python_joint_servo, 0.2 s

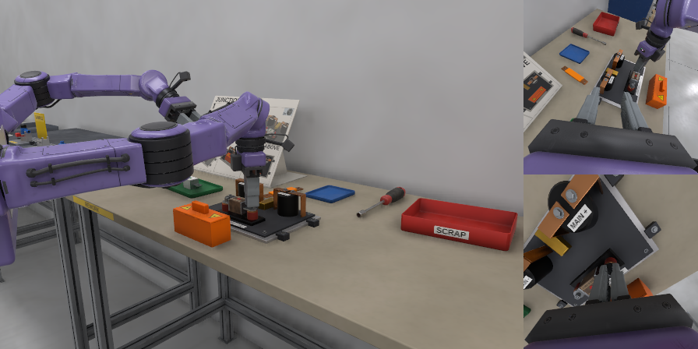R joints 93 12 94 56 -51 -117 -83, 618 -68 67, -1 0 -100, -24 -97 0, 9. L joints 130 61 55 98 129 49 -54, 597 195 207, 44 -69 -58, -84 -54 1, 40. Torso joints 678. Base. Camera 187 -936 381, 45 86 -25, 88 -47 -2
right.servo_j([1.615, 0.211, 1.634, 0.976, -0.888, -2.040, -1.449])
right.gripper.move(0.009)
left.servo_j([2.272, 1.059, 0.959, 1.709, 2.247, 0.853, -0.949])
left.gripper.move(0.040)
torso.move(0.678)
base.move(0.000, 0.000, 0.000)

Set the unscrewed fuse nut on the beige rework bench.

right.servo_j([1.581, 0.207, 1.719, 0.978, -0.933, -2.105, -2.013])
right.gripper.move(0.000)
left.servo_j([2.279, 1.054, 0.961, 1.702, 2.247, 0.864, -0.947])
torso.move(0.672)
base.move(0.000, 0.000, 0.001)
